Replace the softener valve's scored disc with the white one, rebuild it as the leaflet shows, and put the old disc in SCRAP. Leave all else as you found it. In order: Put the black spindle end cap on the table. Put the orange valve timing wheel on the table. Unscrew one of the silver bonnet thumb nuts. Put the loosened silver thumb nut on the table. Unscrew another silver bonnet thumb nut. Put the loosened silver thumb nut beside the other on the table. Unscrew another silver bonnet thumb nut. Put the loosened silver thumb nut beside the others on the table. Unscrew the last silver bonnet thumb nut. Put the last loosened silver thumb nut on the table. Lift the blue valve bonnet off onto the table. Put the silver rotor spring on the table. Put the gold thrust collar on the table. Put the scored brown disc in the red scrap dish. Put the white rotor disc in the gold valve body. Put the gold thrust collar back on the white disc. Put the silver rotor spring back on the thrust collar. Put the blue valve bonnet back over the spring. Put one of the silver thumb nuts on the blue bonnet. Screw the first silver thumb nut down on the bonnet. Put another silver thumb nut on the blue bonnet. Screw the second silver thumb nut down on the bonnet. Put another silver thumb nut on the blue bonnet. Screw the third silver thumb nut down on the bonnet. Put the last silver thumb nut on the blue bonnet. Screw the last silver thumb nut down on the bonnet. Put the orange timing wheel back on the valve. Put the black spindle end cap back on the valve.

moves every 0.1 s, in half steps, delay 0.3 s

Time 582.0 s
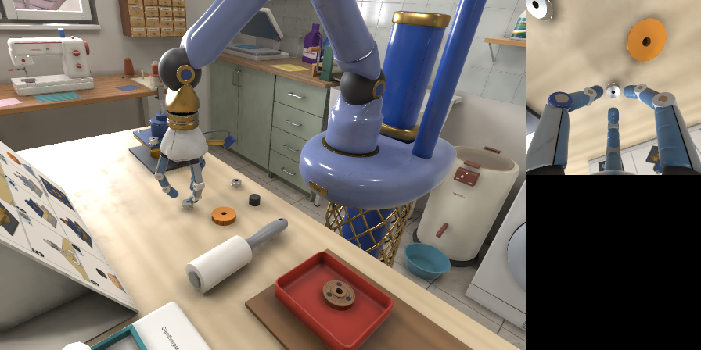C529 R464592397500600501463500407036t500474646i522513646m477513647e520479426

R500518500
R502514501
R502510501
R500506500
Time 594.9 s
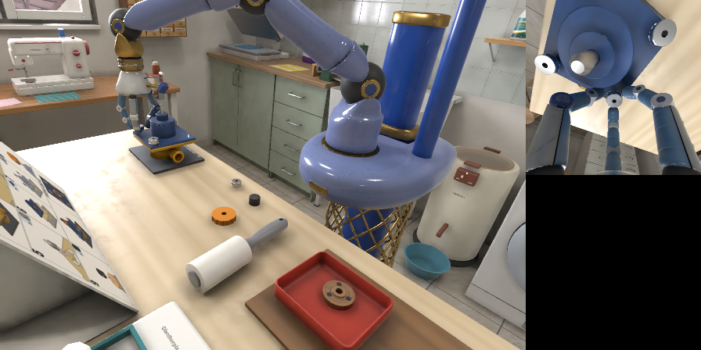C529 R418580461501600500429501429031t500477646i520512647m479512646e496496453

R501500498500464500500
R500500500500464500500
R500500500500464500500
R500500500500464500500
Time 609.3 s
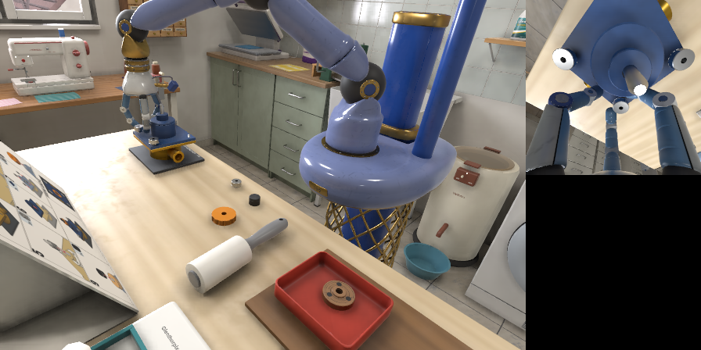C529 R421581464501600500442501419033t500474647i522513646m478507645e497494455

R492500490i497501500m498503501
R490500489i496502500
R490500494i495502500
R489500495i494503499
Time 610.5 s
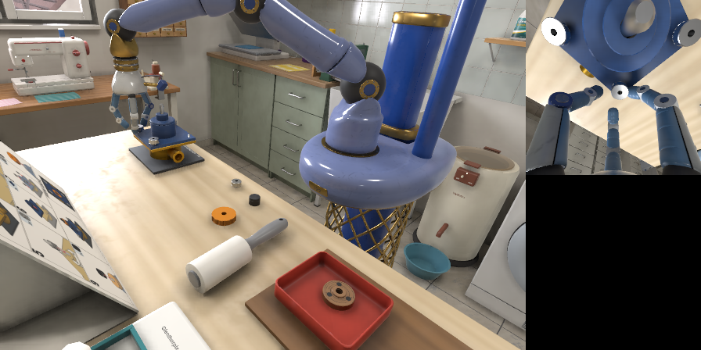C529 R414581463501600500442501419037t500474647i521517647m478513646e493501455

R504498486i505499501
R509500494i505500501
R513500494t500503499i503500501
R514500492
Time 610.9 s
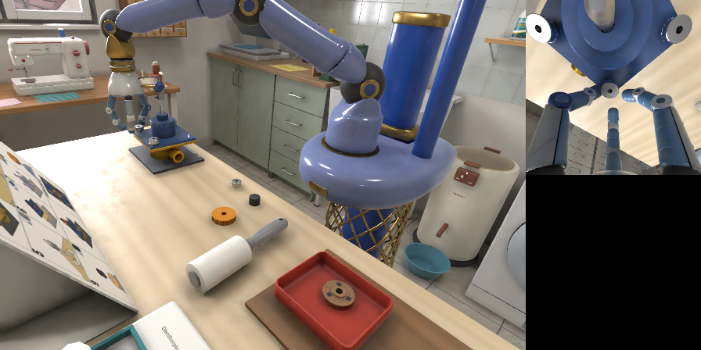C529 R414581460501600501442501419035t500472647i518513645m478513646e493500454

R513500491t500504498
R511498490t500505498
R509498489
R507500488t500506498
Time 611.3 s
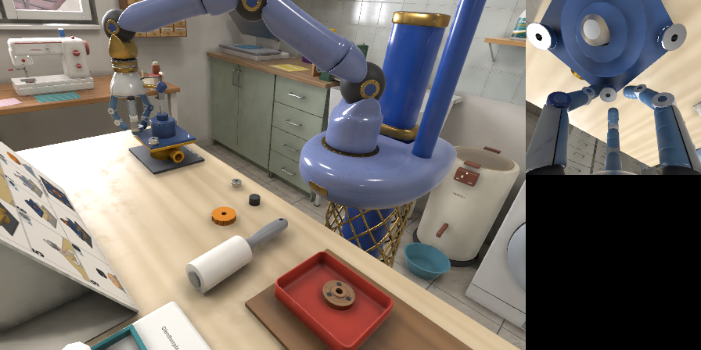C529 R416581459501600501442501418037t500471647i522513647m478513646e495498453

R504500486
R502500485t500507498
hold
Rt500508498
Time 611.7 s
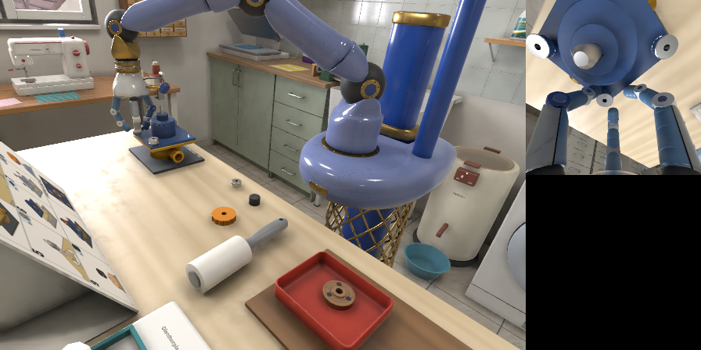C529 R418581457501600501442501419037t500472647i522513647m478513646e496496452

hold
Rt500508498
Rt500508498
R505498503
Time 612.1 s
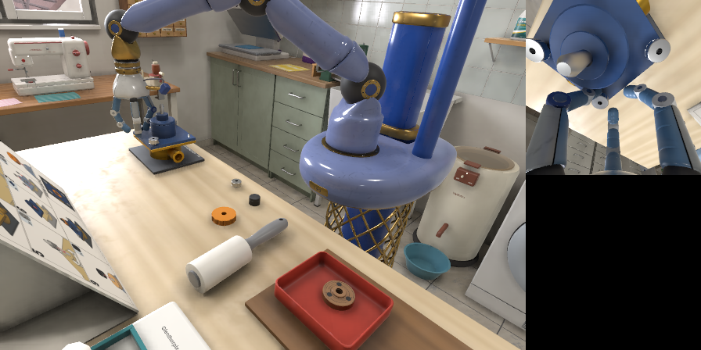C529 R419581456501600500442501419037t500472647i522513647m478513646e496496451

R514500509t500508497
R519500512
R518498513t500502499
R509498513t500496502
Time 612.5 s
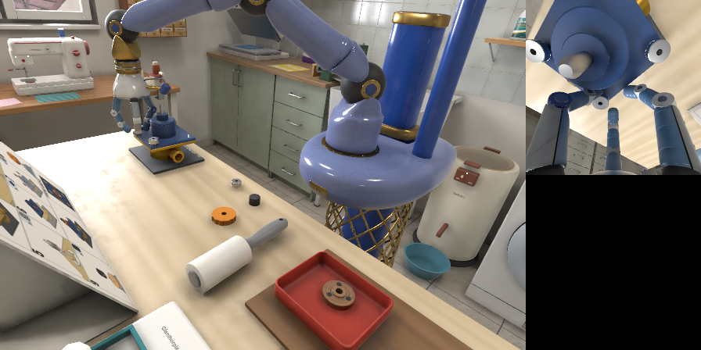C529 R420581456501600500442501419034t500476646i522513647m478513646e497494452

R502500511t500494502
R500500512
R500500514m501494500
R502500515m501493499
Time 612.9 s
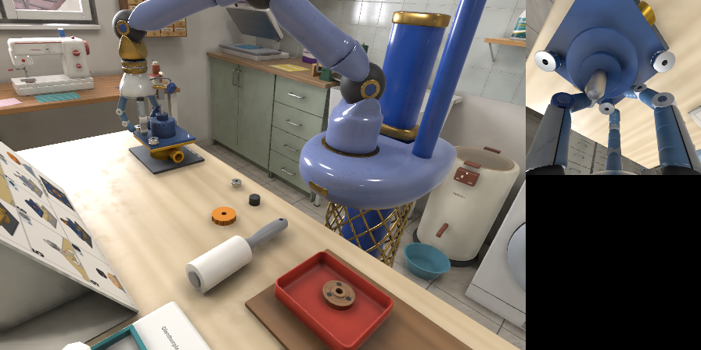C529 R422581459500600500442500418036t500477646i522513647m477518647e499492453

R505500515m502492499
R507500511m503491498
R507500511m504489498
R500500514m506488497
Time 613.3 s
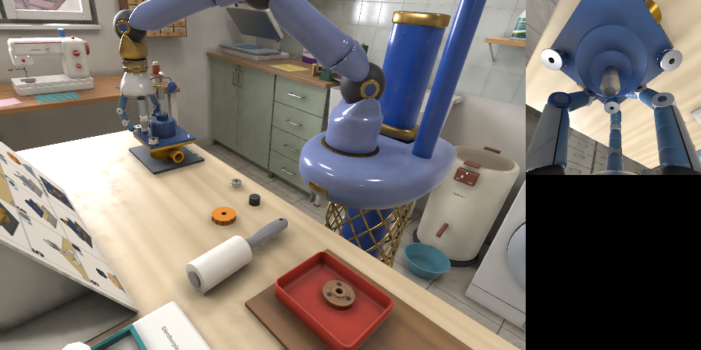C529 R422581461500600500442500418039t500474646i522513647m476519648e499492454

R491500518
R485502516m507494497
R484502514m501502500
R490500505m499505501
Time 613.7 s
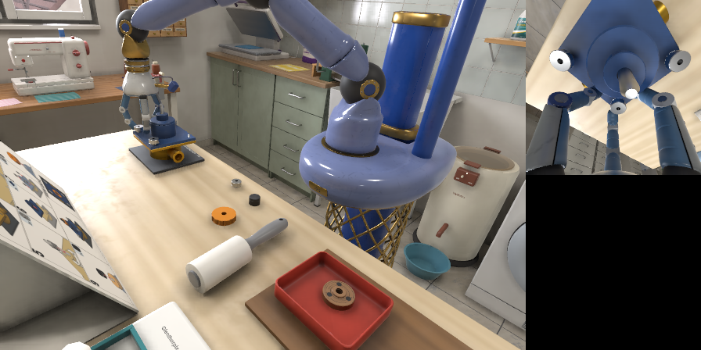C529 R422581464501600500442501419035t500474646i522513647m476509647e498493455

R492498497m498506501
R491500492m498504501
R489500491i497502499
R489500491i496503499
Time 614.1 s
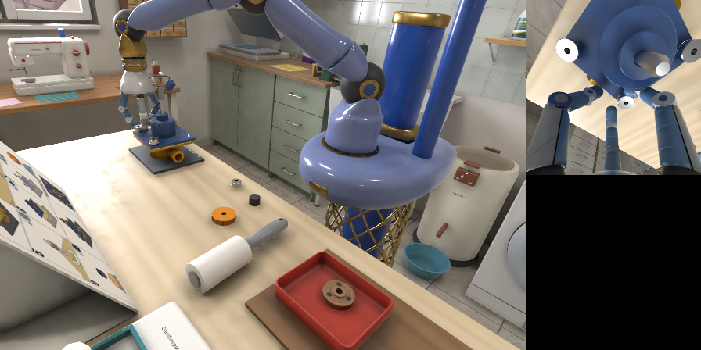C529 R419581465501600500442501419035t500474646i525512647m479510646e496496456

R488498493i495503499
R488500497i493503498
R486500500i492503498
R486500503i491502498
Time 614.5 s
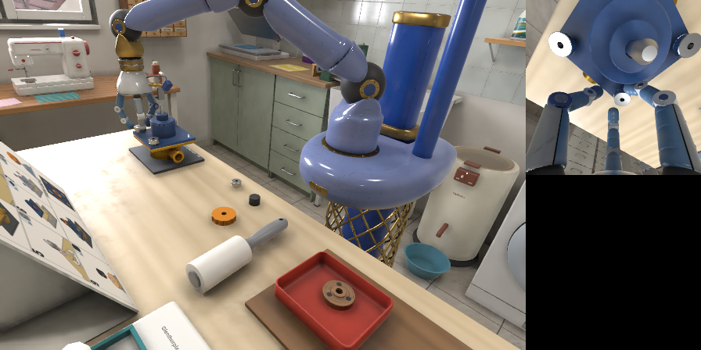C529 R417581464501600500442501418038t500474646i527511647m478513646e495497455

R489500502i491500498
R492500495i491498498
R496500483i493496498
R499500476
